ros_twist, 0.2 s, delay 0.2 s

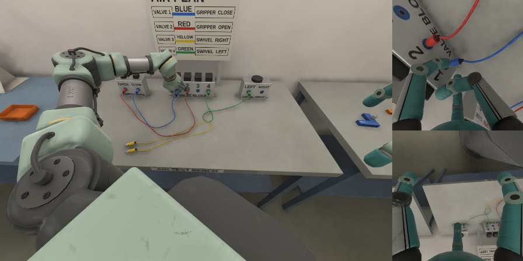R 363 -120 385, 0 0 -100, 0 100 0, 142, tips 0 -82 147, 71 41 147, -71 41 147. L 564 542 76, 39 26 -88, -74 -48 -47, 34, tips 0 -28 102, 20 -12 147, -20 -11 146. Base. Head 36 49. Camera 88 48 541, 52 39 -76, 59 -80 0

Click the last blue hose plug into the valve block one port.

right_twist: {linear: {x: 0.000, y: 0.000, z: 0.000}, angular: {x: 0.00, y: 0.00, z: 0.00}}
right_gripper: {position: 0.142}
right_thumb: {thumb_x: 0.000, thumb_y: 0.000, thumb_z: 0.000}
right_index: {index_x: 0.000, index_y: 0.000, index_z: 0.000}
right_middle: {middle_x: 0.000, middle_y: 0.000, middle_z: 0.000}
left_twist: {linear: {x: 0.001, y: -0.005, z: -0.035}, angular: {x: 0.00, y: 0.00, z: 0.00}}
left_gripper: {position: 0.034}
left_thumb: {thumb_x: 0.000, thumb_y: 0.000, thumb_z: 0.000}
left_index: {index_x: 0.000, index_y: 0.000, index_z: 0.000}
left_middle: {middle_x: 0.000, middle_y: 0.000, middle_z: 0.000}
cmd_vel: {linear: {x: 0.000, y: 0.000}, angular: {z: 0.00}}
head: {pan: 0.00, tilt: 0.00}
